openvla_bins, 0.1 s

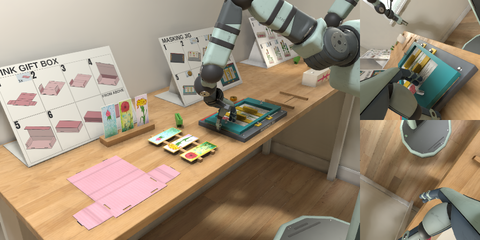R 733 -230 1437, 83 16 53, -33 91 24, 81, tips 12 -10 103, 20 89 104, 5 90 105, -8 34 55. L 160 11 1142, 4 87 50, -67 39 -63, 67, tips 13 0 104, 20 -80 106, 5 -79 105, -8 -33 54. Base. Camera 531, 0 -90 -43

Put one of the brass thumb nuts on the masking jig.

128 128 128 128 128 128 253 128 128 128 128 128 128 128 128 128 128 128 128 128 122 125 128 128 128 211 128 128 128 128 128 128 128 128 128 128 128 128 128 128 128
